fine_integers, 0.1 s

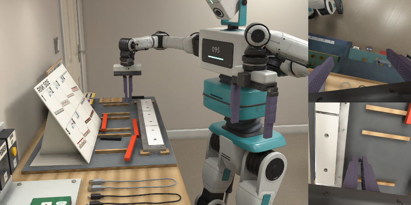R 368 -390 74, 0 -1 -100, 93 -36 0, 8. L 310 400 180, 0 0 -100, 0 100 0, 128. Base. Camera 972 1128 531, -42 -86 -28, -90 44 -1
36758,-39020,7419,25891,17694,-101,814,30957,39952,18040,9,-31415,-3,12800,0,0,0

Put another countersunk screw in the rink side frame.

37406,-33935,7528,25928,17729,-42,578,30962,39956,18036,9,-31417,11,12800,-2,6,5
